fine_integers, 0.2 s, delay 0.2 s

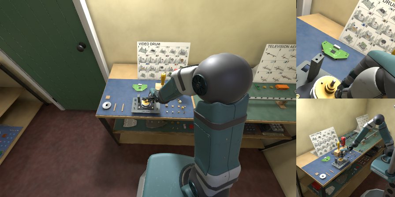R 485 263 81, -2 29 -96, 99 14 2, 0, tips 16 40 125, 17 50 125, 6 43 68. Base. Head 10 53. Camera 12 186 729, 59 11 -80, 18 -98 0
48510,26348,8137,-19135,-21995,-3111,0,1567,3962,12469,1701,4982,12517,593,4349,6843,0,0,0,1769,9230

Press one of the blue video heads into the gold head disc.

48647,26116,10460,-19185,-21854,-3149,44,1702,5450,11857,1979,3799,11920,594,4349,6952,1,0,0,1740,9226
